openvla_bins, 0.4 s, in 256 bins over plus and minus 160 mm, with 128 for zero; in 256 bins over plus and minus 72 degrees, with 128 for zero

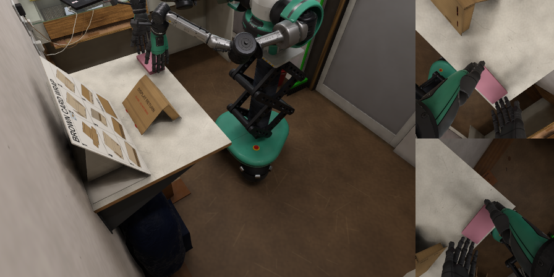R -278 -419 1210, 40 91 -8, -36 24 90, 28, tips 56 104 74, 27 143 97, 4 150 106, -17 143 100, -40 123 85. L -259 -399 1187, -48 -19 86, -19 -93 -32, 28, tips 55 -104 74, 27 -143 97, 4 -151 105, -18 -143 100, -40 -123 85. Base. Camera 1694, -1 -64 -77

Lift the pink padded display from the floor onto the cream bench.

119 116 134 128 128 128 71 128 128 128 128 128 128 128 128 128 128 126 129 128 128 128 136 136 117 128 128 128 75 128 128 128 128 128 128 128 124 124 128 126 125 128 128 128 128 128 128
